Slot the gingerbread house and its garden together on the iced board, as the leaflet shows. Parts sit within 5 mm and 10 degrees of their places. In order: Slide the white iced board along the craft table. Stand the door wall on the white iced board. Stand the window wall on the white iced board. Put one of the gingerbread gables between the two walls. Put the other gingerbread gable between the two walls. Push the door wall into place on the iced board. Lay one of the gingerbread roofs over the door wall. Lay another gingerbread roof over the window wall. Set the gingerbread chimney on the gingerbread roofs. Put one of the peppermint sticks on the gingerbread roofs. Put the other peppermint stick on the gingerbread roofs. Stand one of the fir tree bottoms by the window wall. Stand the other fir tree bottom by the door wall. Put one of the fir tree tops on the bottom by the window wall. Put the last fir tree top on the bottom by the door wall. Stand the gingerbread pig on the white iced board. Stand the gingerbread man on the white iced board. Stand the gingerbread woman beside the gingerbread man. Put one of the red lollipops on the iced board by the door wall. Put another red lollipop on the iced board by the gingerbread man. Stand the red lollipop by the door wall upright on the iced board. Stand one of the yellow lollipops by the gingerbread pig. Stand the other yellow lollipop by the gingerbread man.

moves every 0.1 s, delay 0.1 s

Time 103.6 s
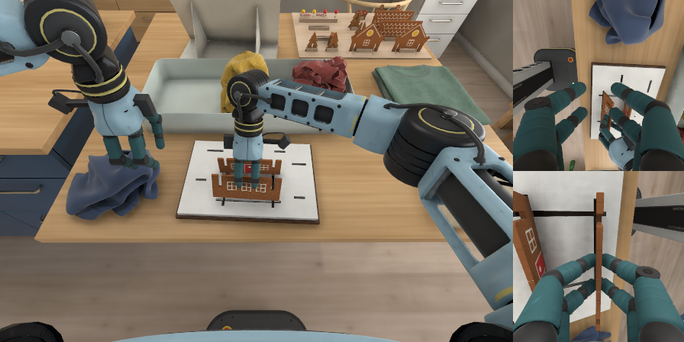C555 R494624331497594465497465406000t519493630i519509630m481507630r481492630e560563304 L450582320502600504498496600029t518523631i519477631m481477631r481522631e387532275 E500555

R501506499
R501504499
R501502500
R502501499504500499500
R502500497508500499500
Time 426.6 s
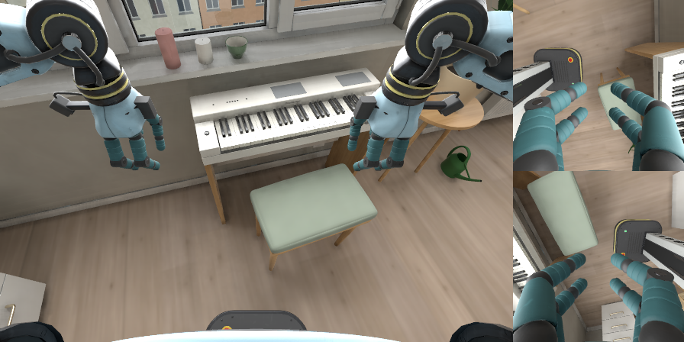C555 R550585321502600499499499400030t519477631i519523631m481523631r481477631e613548279 L450583319501600504498496600028t519522631i519478631m481478631r481522631e387538277 E500555

hold
hold
B495501497
B486503491
B476505485
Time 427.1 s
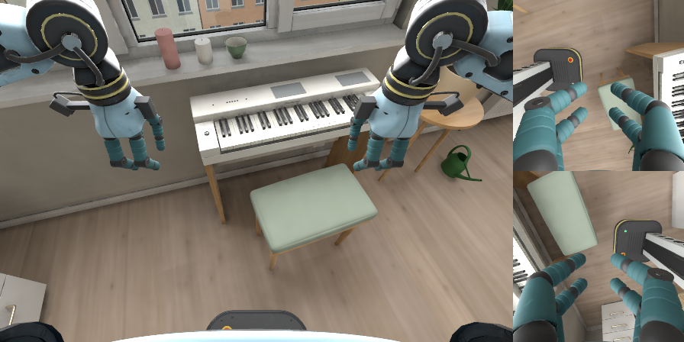C555 R549585321502600499499499400030t519477631i519523631m481523631r481477631e612548279 L450583319501600504498496600028t519522631i519478631m481478631r481522631e386538276 E500555

B467507479
B459508474
B451510469
B445512465
B440513462
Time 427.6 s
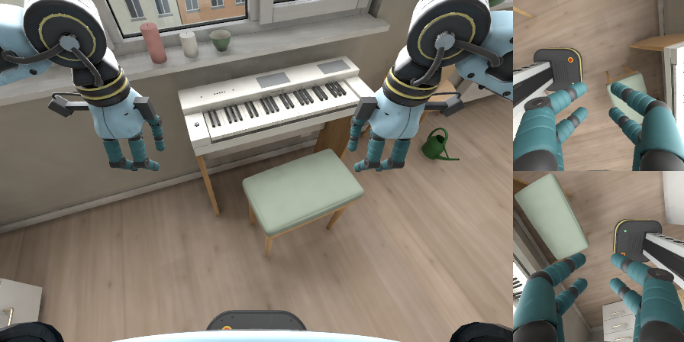C555 R549584321502600499499499400030t519477631i519523631m481523631r481477631e612548279 L450583319501600504498496600028t519522631i519478631m481478631r481522631e386538276 E500555

B436514460
B433515458
B432516456
B432515456
B433515457
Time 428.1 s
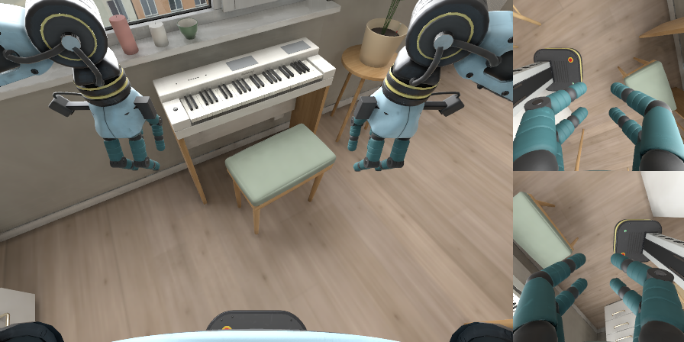C555 R549585321502600499499499400030t519477631i519523631m481523631r481477631e612548279 L450583319501600504498496600028t519522631i519478631m481478631r481522631e386538277 E500555

B435514459
B439514461
B444512465
B450510469
B458509473
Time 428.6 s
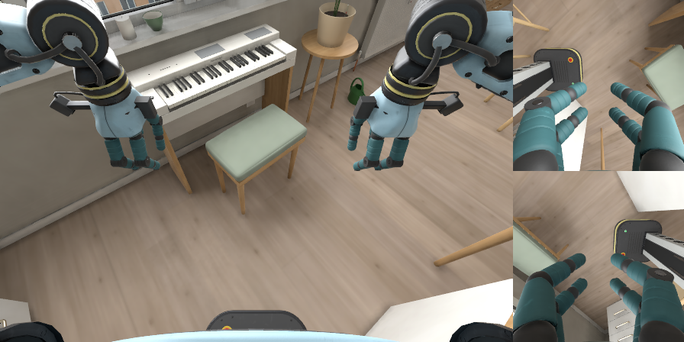C555 R549585322502600499499499400030t519477631i519523631m481523631r481477631e612548280 L450583320501600504498496600028t519522631i519478631m481478631r481522631e386538278 E500555

B466507478
B475505484
B484503490
hold
hold
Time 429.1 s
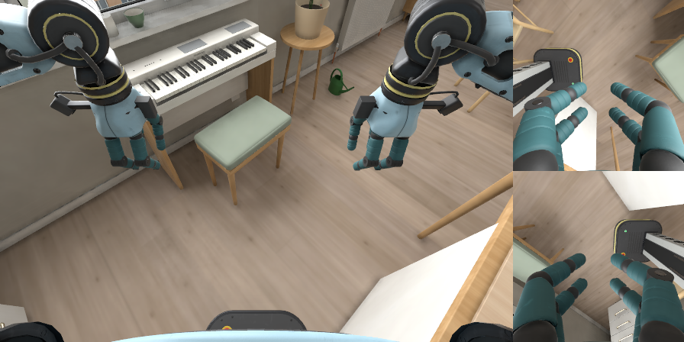C555 R549584322502600499499500400030t519477631i519523631m481523631r481477631e612548281 L450583320501600504498496600028t519522631i519478631m481478631r481522631e386538278 E500555

hold
hold
hold
hold
hold
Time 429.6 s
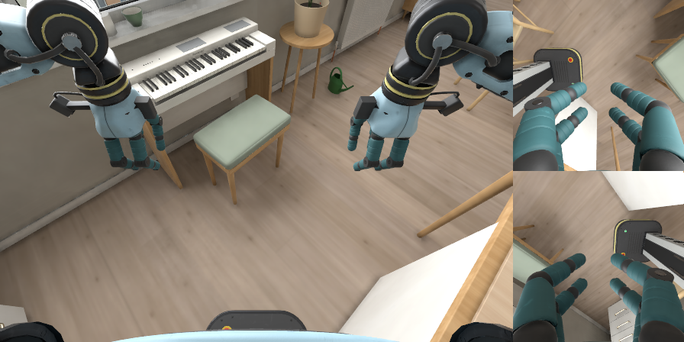C555 R549585321502600499499499400030t519477631i519523631m481523631r481477631e612548279 L450583319501600504498496600028t519522631i519478631m481478631r481522631e386538276 E500555

hold
hold
B498498500
B492493500
B483485500
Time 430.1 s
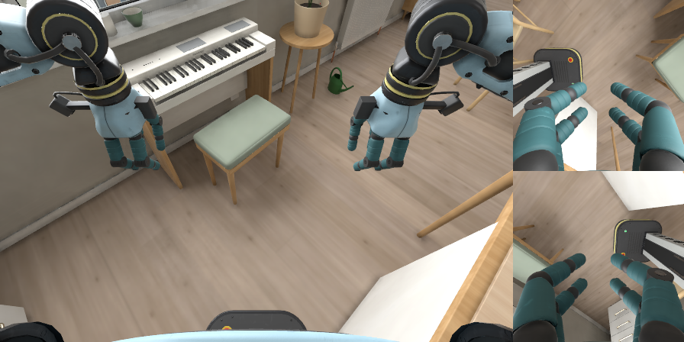C555 R550585321502600499499499400030t519477631i519523631m481523631r481477631e613548279 L450583319501600504498496600028t519522631i519478631m481478631r481522631e386538276 E500555

B473476500
B465469500
B459464500
B455460500
B452457501
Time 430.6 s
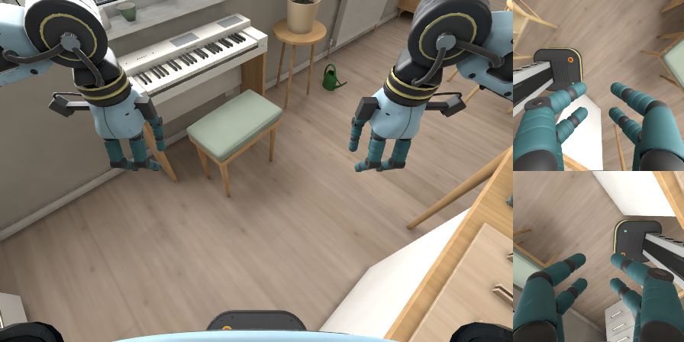C555 R550584321502600499499499400030t519477631i519523631m481523631r481477631e613548279 L451583319501600504498496600028t519522631i519478631m481478631r481522631e386538277 E500555

B451456501
B452457500
B455459500
B459463500
B465469500
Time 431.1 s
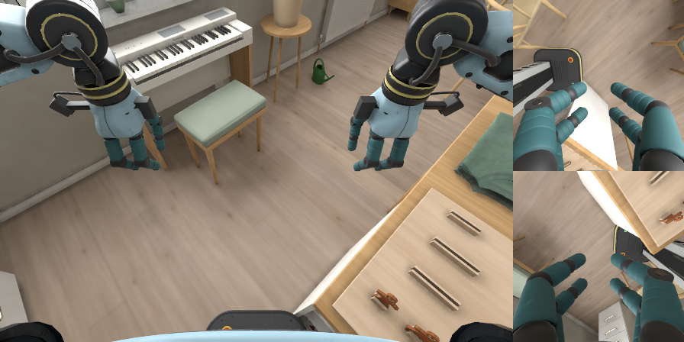C555 R549585322502600499499499400030t519477631i519523631m481523631r481477631e612548280 L450583319501600504498496600028t519522631i519478631m481478631r481522631e386538277 E500555

B473476500
B482484500
B491492500
B494496498
B488492495
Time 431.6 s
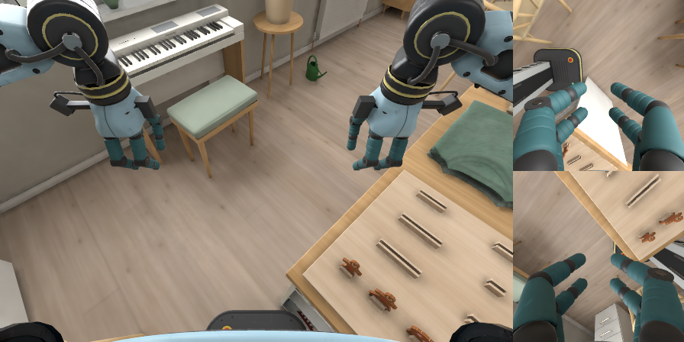C555 R549585322502600499499499400030t519477631i519523631m481523631r481477631e611548281 L450583320501600504498496600028t519522631i519478631m481478631r481522631e385538278 E500555

B477485490
B466478485
B458473480
B451469477
B447466476
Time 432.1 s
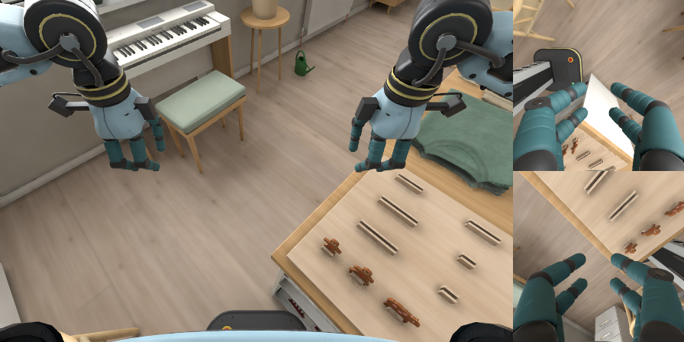C555 R550584320502600499499499400030t519477631i519523631m481523631r481477631e614548278 L451583318501600504498496600028t519522631i519478631m481478631r481522631e387538276 E500555

B446466476
B448467476
B452469478
B458473481
B467478485
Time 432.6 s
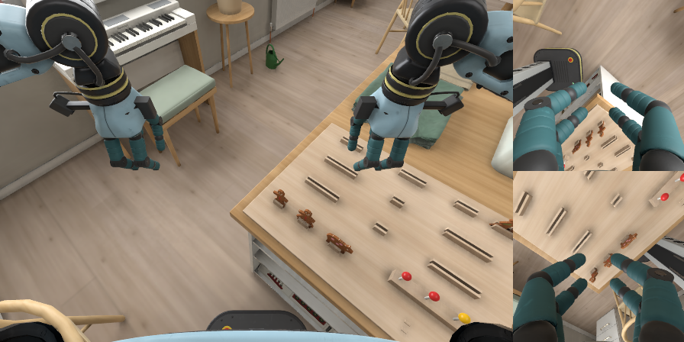C555 R549585322502600499499499400030t519477631i519523631m481523631r481477631e612548280 L450583319501600504498496600028t519522631i519478631m481478631r481522631e386538277 E500555

B477485489
B488492494
B494494495
B491485487
B482473476
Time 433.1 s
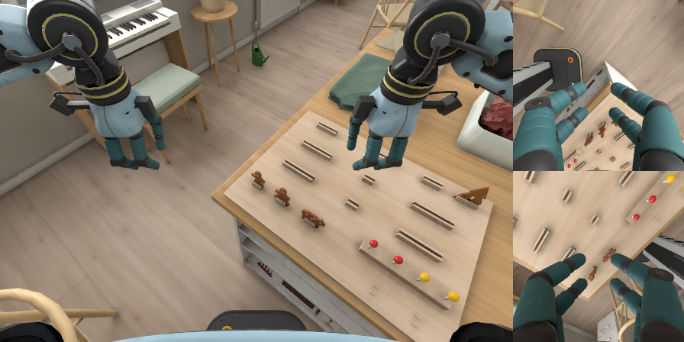C555 R549585322502600499499499400030t519477631i519523631m481523631r481477631e612548280 L450583320501600504498496600028t519522631i519478631m481478631r481522631e386538278 E500555

B474462467
B471457462
B471458463
B476466470
B485478481
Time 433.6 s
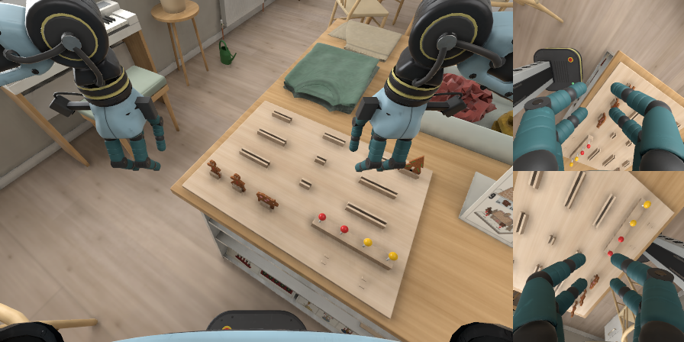C555 R549585321501600500499500400030t519477631i519523631m481523631r481477631e611548280 L450582319501600504498496600028t519522631i519478631m481478631r481522631e384538278 E500555

hold
hold
hold
hold
hold
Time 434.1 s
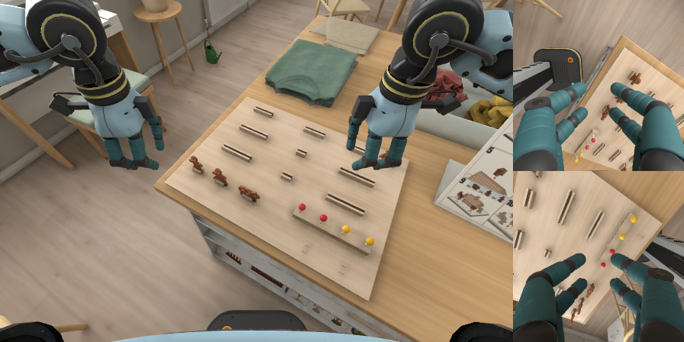C555 R549585322502600499499499400030t519477631i519523631m481523631r481477631e613548279 L450583319502600503498497600028t519522631i519478631m481478631r481522631e387538276 E500555

hold
hold
hold
R514510513500489500500t500499500i500501501m500501500r500499500
R531519525500477500500t500498500i500503501m500502500r500498500
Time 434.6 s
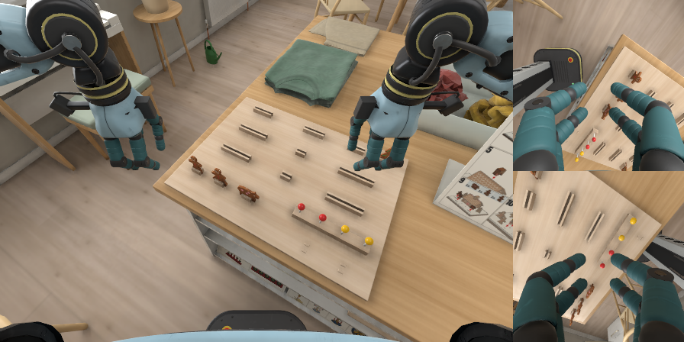C555 R549585322502600499499499400030t519477631i519523631m481523631r481477631e612548280 L450583319501600504498496600028t519522631i519478631m481478631r481522631e386538277 E500555

R545527534500468500500
R550529537501465500500t500497500i500503500m500503500r500497500
R551530537501465500500
R550530538502465500500t500497500i500503500m500503500r500497500
R549530537502464499500i500502500
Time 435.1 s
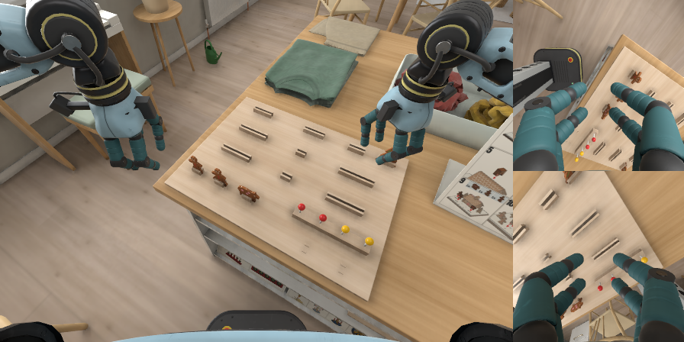C555 R564595334501600499539499408036t519474632i519526631m481526631r481474631e615552275 L450583319501600504498496600028t519522631i519478631m481478631r481522631e386538277 E500555

R548530537502464499500t500498500i500503500m500503500r500497500
R547532536502465499500i500502500m500502500
R545534533502467500500
R537537527502476499500
R526536520
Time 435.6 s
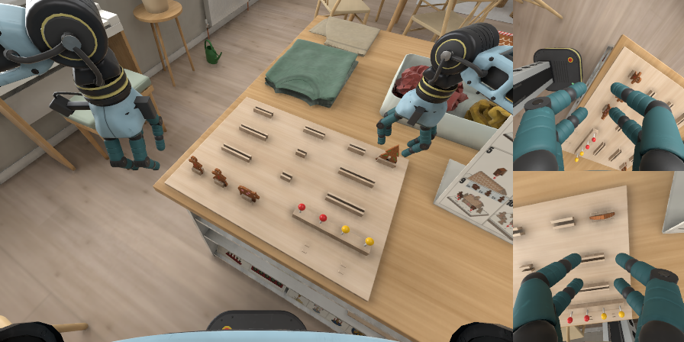C555 R583608349501600500579500438041t519472632i519529631m481529631r481471631e614556277 L450583319501600504498496600028t519522631i519478631m481478631r481522631e386538277 E500555

R514526511
hold
hold
R500500499
R500499499500500500500
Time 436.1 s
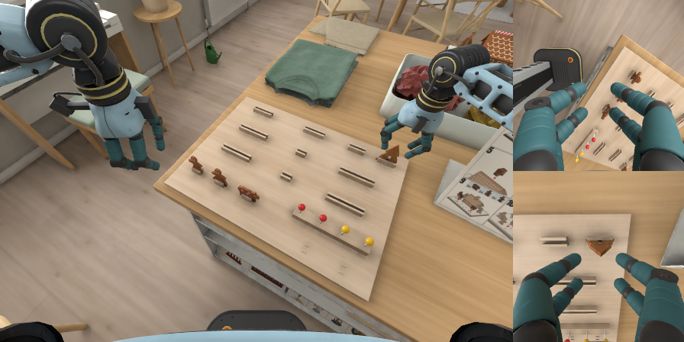C555 R590618354501600502585500448041t519471632i519529631m481529631r481471631e612559279 L450583319501600504498496600028t519522631i519478631m481478631r481522631e386538277 E500555

hold
hold
hold
R500509499i500499500r500501500
R501519499t500501500m500499500
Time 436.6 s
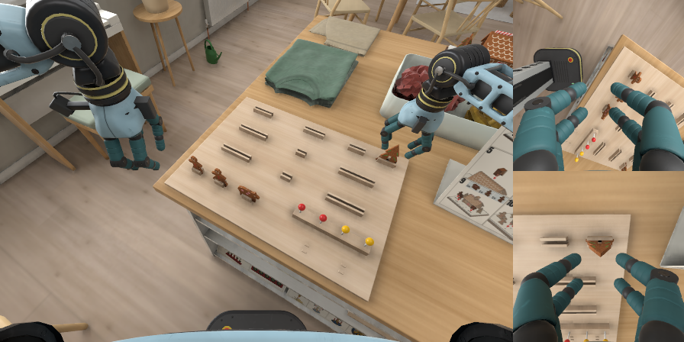C555 R590618354501600502585500448041t519471632i519529631m481529631r481471631e612559279 L450583319501600504498496600028t519522631i519478631m481478631r481522631e386538277 E500555

R501527498499500501500
R501529498
R500525498
R500521498t500506500i500494500m500495500r500506500
R499513498
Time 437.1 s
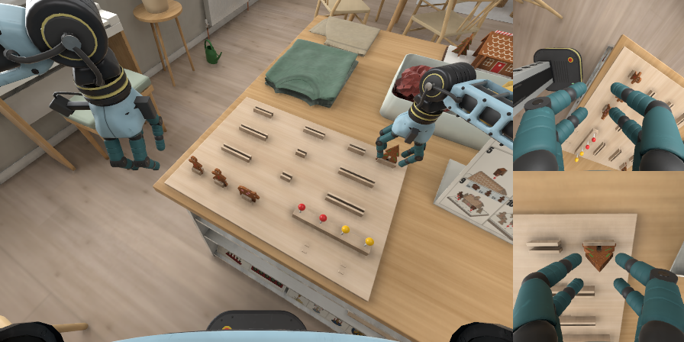C555 R591628354500600500585500448040t519472632i519528631m481528631r481472631e611562279 L450583319501600504498496600028t519522631i519478631m481478631r481522631e386538277 E500555

Rt500506500m500495500r500506500
Rt500500499i500500499m500495500r500506500
R500498499m500495500r500506500
R500489499m500495500r500506500
R500479499m500495500r500506500 L501500499500503500500
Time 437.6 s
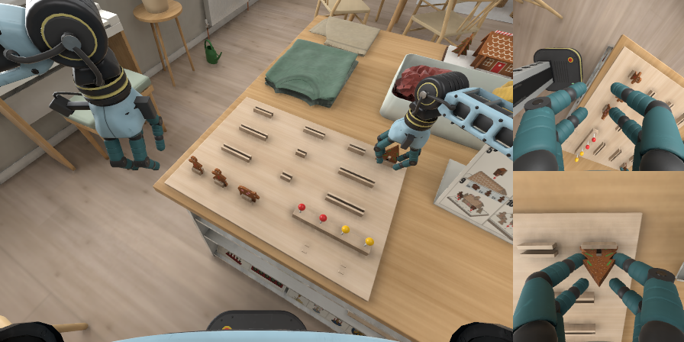C555 R591631354500600501585500448034t519476631i519526631m481521631r481480631e611563279 L450583319501600504498496600028t519522631i519478631m481478631r481522631e386538277 E500555

R499467499m500495500r500506500 L506504499500517500500
R497460497500502500500m500495500r500506500 L512509500500533500500
R488456491500508500500m500495500r500506500e506484495 L517514502500546500500
R479456482500516500500m500495500r500506500e508484493 L520515503500551500500
R468460473500523500500m500495500r500506500e508487492 L521515503501552500500
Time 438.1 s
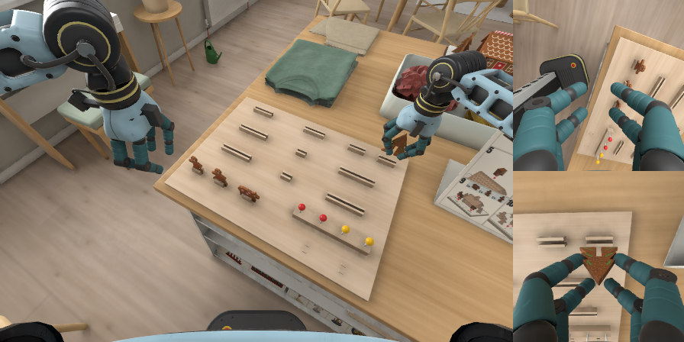C555 R590618353501600501584500445035t519475631i519526631m481514631r481488631e613559278 L454585319502600503528497596028t519522631i519478631m481478631r481522631e388539280 E500555

R461465467499527500500m500495500r500506500e507490492 L520515502501552499500
R456467464499530500500m500495500 L520516502500552499500
R455467463499530500500m500495500 L520516503500552499500
R455466463499531500500t500501500i500499500m500498499r500503499 L520516504500552500500e515504515
R455467463499531500500t500505499i500493499m500493497r500508496 L520515504501552499500
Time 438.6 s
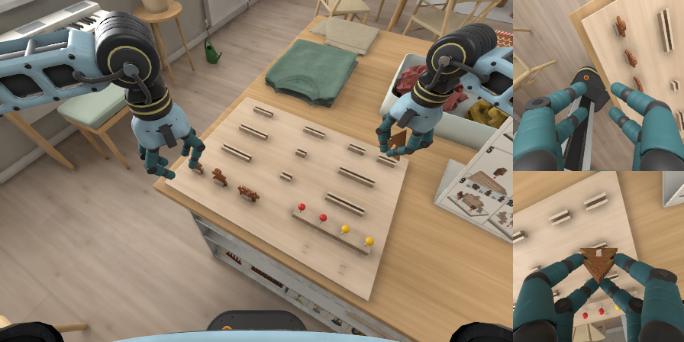C555 R575603342502600502558501418035t519475631i519526631m481508632r481494632e616554274 L462592321504600500587497550028t519522631i519478631m481478631r481522631e394541286 E500555

R454468463499531500500t500504500i500496500m500496499r500502499 L519515504501552499500
R453469463499530500500t500499500i500501500m500498499r500502499 L519516503501552499500
R453469463499530501500t500502499i500496499m500494497r500506497 L520516503501552500500
R456471465499529501500t500505499i500490498m500489495r500512495 L520516502500552500500
R469480474499521500500t500508498i500487497m500486494r500515493 L520515502500552500500
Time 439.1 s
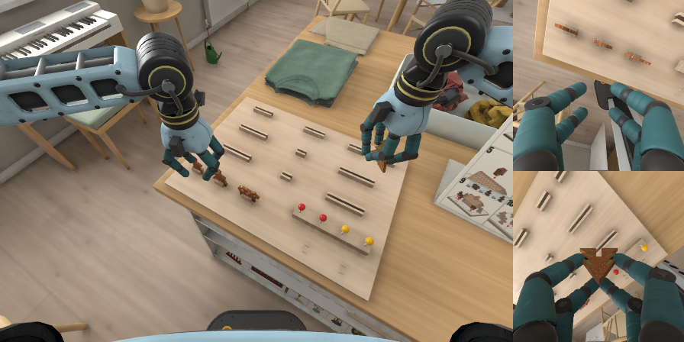C555 R557589327503600501517501401033t519476631i519525631m481508631r481495632e615550276 L470599323503600497597496476028t519522631i519478631m481478631r481522631e400544292 E500555

Rm500487494 L520515502500552499500
Rt500508498m500486494 L521514502501552499500e518506511
R498499498499501501500r500514493 L521515503501553499500e520505511
L521515502501553499500
Ri500488497 L520516502500552500500
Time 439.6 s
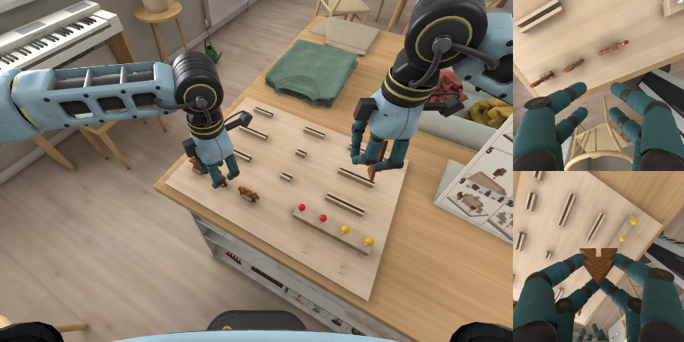C555 R550585321503600500499500400029t519478630i519523631m481507631r481496631e612549279 L479606324501600496553496415028t519522631i519478631m481478631r481522631e408547297 E500555

L521516502500552500500
L522518503500552500500
L522519503501552499500
L520521503501549499500
L517524502501535499500
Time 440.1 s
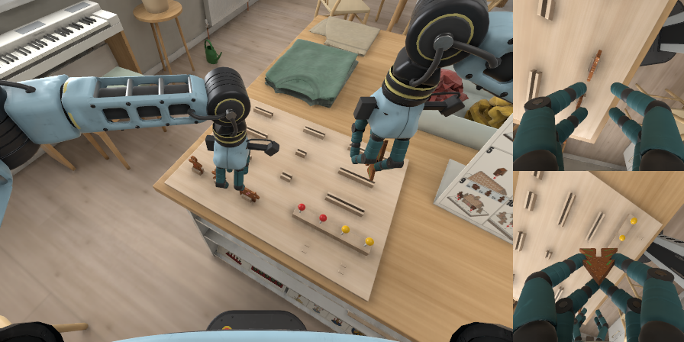C555 R549584321502600500498500400029t519478630i519523631m481507631r481496631e612549279 L488613326497600496479496402028t519522631i519478631m481478631r481522631e417551301 E500555

L514525501
L509519500
hold
L501503499
L499500499500500500500
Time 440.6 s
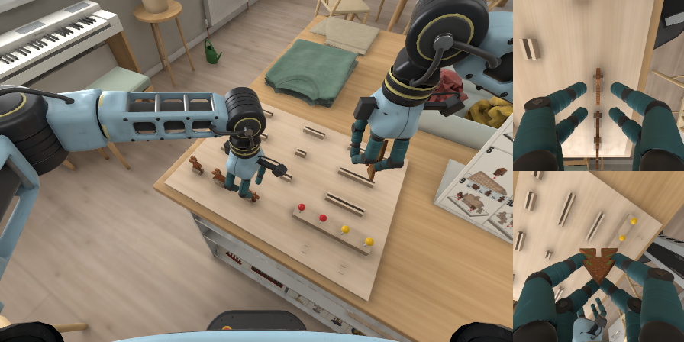C555 R549585321502600500498500400029t519478630i519523631m481507631r481496631e612549279 L494622327497600498451496413028t519522631i519478631m481478631r481522631e423555303 E500555

L499500499
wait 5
L498500499
hold
hold
hold
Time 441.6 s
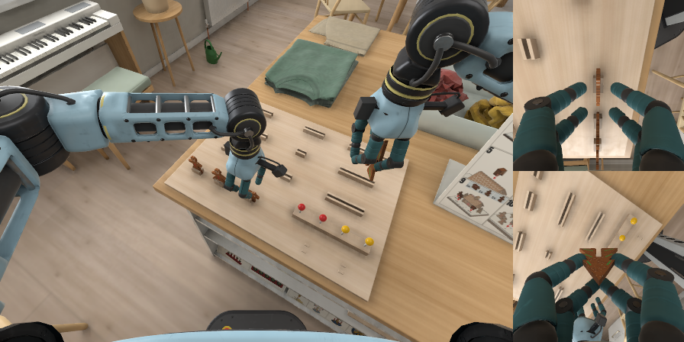C555 R549585321502600500498500400029t519478630i519523631m481507631r481496631e612549279 L493622327497600497451496413028t519522631i519478631m481478631r481522631e423555303 E500555

L499510499t500496500i500505500m500505500r500495500
L499521500
L500527500t500496500r500495500
L500525500500500499500t500496500i500505500m500505500r500495500
L500516500t500496500i500505500m500505500r500495500
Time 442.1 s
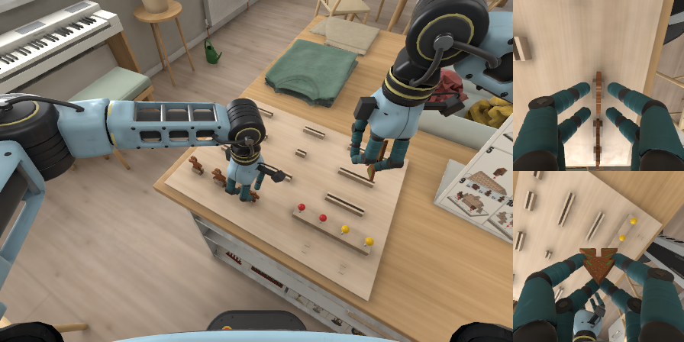C555 R549585321502600500498500400029t519478630i519523631m481507631r481496631e612549279 L493629328497600497451496413019t519518631i519482631m481482631r481517631e424558303 E500555

L499508499t500496500r500495500
Lt500496500i500505500m500505500r500495500
L499500499500500500500t500496500i500505500m500505500r500495500
Lt500496500r500495500
Lt500496500i500505500m500505500r500495500
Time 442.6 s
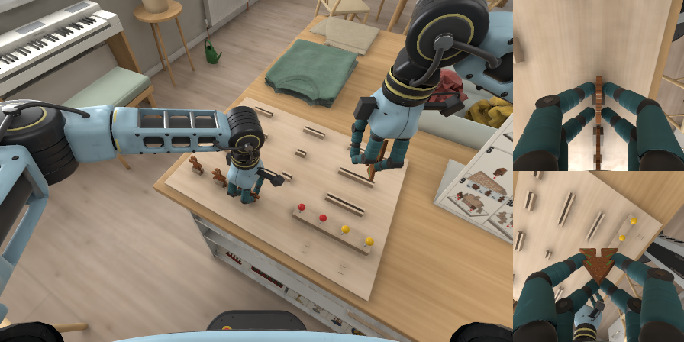C555 R549585321502600500498500400029t519478630i519523631m481507631r481496631e612549279 L493632328497600497451496413006t519512631i519489631m481489631r481511631e424560303 E500555

Lt500496500i500505500m500502500r500499500
L499497499t500499500i500503499m500503499r500496499
L499488499t500495497i500510495m500510495r500489494
L499477499t500490495i500516491m500517491r500481490
L500466498t500488494i500518490m500519490r500480489
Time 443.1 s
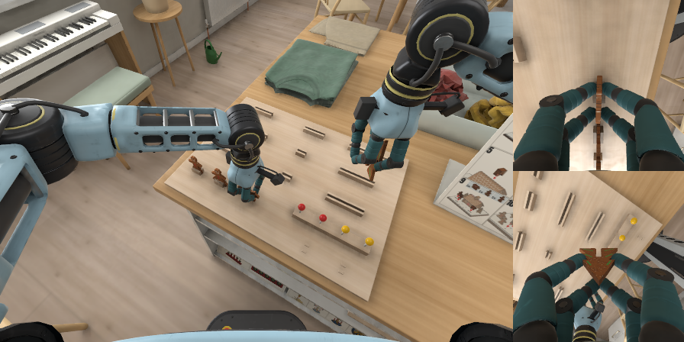C555 R549585321502600500498500400029t519478630i519523631m481507631r481496631e612549279 L493630328497600497451496413002t519510631i519492631m481491631r481509631e424559303 E500555

L499461498500497500500r500481490
L495463498500483500500
L488468498500467500500
L481473496500456500500e482485495
L476476495500450500500
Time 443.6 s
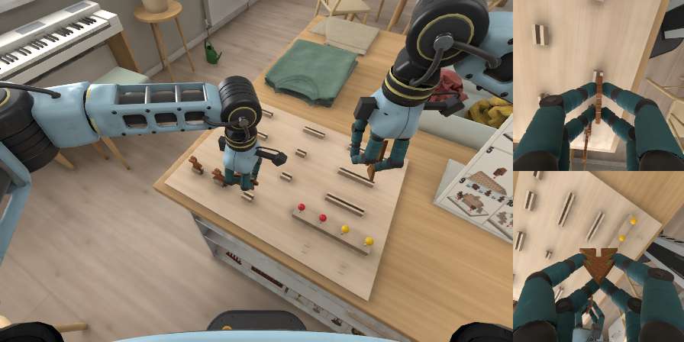C555 R549585321502600500498500400029t519478630i519523631m481507631r481496631e612549279 L491616327498600497472496404000t519509630i519493630m481491631r481508631e421553302 E500555

L475479494500448500500
L476481494499448500500
L477483495499448500500
L477483495499448501500
L478484495500448501500
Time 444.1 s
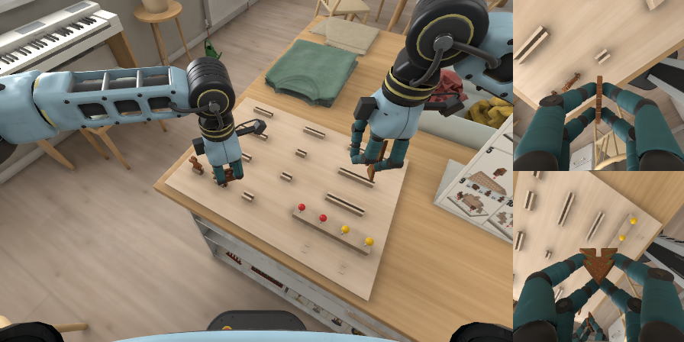C555 R550585321502600500498500400029t519478630i519523631m481507631r481496631e612549279 L482607325501600496545496411000t519509630i519493630m481491631r481508631e411548299 E500555

L478483495500448500500
L478483495500448500500e483490489
L477484495500447500500
L477484494499447500500
L477484494499448500500
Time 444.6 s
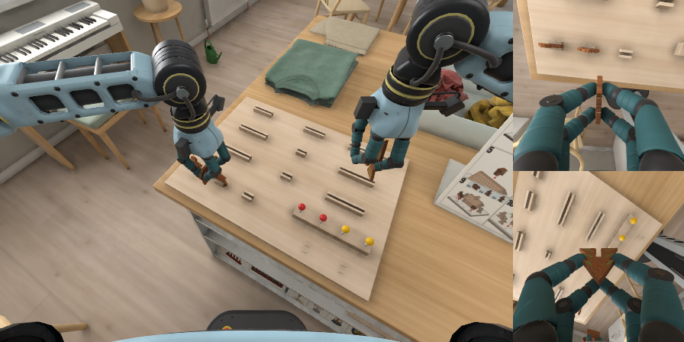C555 R550584321502600500498500400029t519478630i519523631m481507631r481496631e612549279 L473600323504600498594496467000t519509630i519493630m481491631r481508631e403545294 E500555

L478483494499448501500
L478483495499448501500
L478483495500448501500
L478482495500448501500
L478482495500448500500e486490485
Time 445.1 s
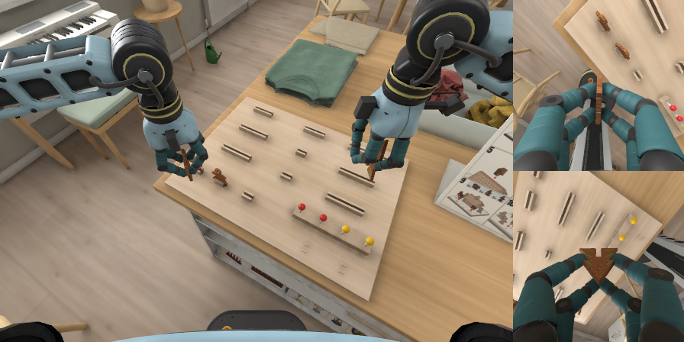C555 R550584321502600500498500400029t519478630i519523631m481507631r481496631e612549279 L464593321504600501591496542000t519509630i519493630m481491631r481508631e395542288 E500555

L478483495499448500500
L478484496499447500500
L478484495499447500500
L478484495500448501500
L479484494500451501500
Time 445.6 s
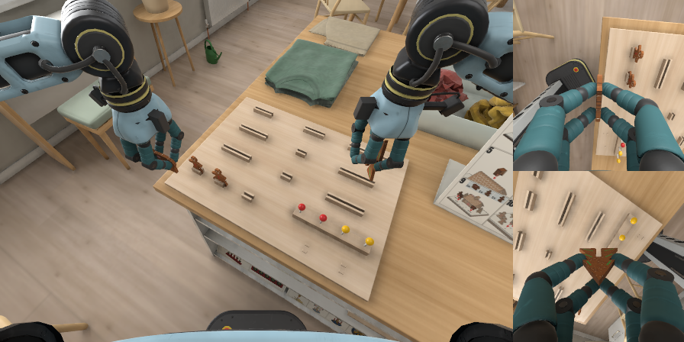C555 R550585321502600500498500400029t519478630i519523631m481507631r481496631e612549279 L455586320503600503536496593000t519509630i519492630m481491631r481508631e389539281 E500555

L485489496500465501500
L492494497
hold
hold
hold
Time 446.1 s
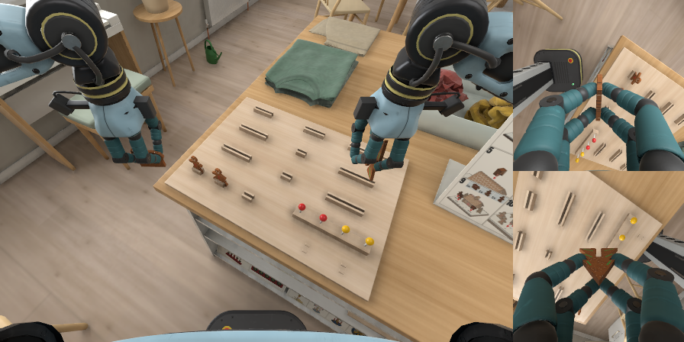C555 R550585321502600500498500400029t519478630i519523631m481507631r481496631e613549279 L450583319501600504498496600000t519509630i519492630m481491631r481508631e386539277 E500555

hold
L500500499500500500500
hold
hold
L501500499
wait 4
B501501505
B504504515
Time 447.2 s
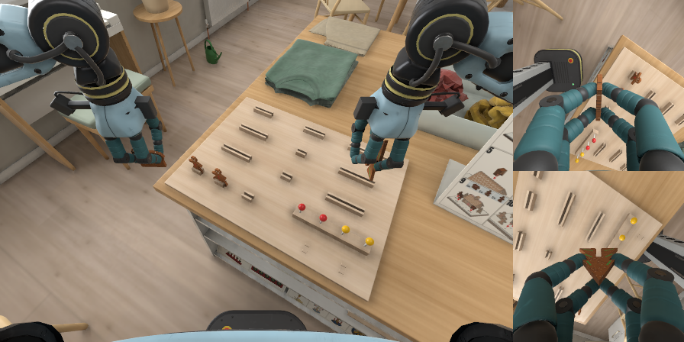C555 R550585321502600500498500400029t519478630i519523631m481507631r481496631e612549279 L450583319501600504498496600000t519509630i519492630m481491631r481508631e386539277 E500555

B506506526
B509509537
B511512546
B513514555
B514516563
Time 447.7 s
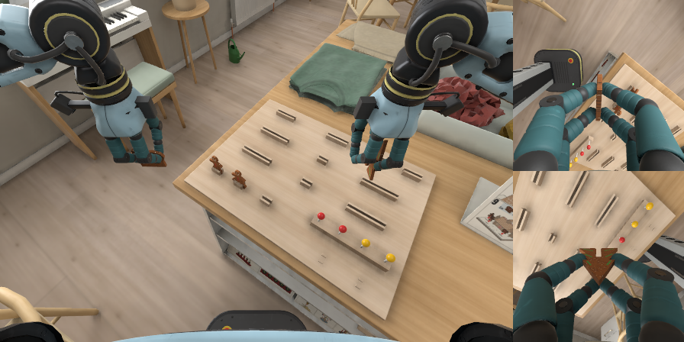C555 R549585322502600500499500400029t519478630i519523631m481507631r481496631e612549280 L450583320501600504498496600000t519509630i519492630m481491631r481508631e386539278 E500555

B515518570
R499499498 B517519574
B518520578
B518520581
B518521581
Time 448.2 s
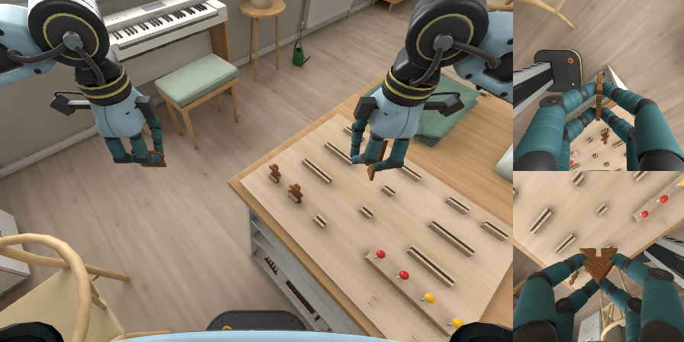C555 R549585321502600500498500400029t519478630i519523631m481507631r481496631e612549279 L450583320501600504498496600000t519509630i519493630m481491631r481508631e386539277 E500555

B518521580
B517520578
B516519574
L500499498 B515517569
B514515562
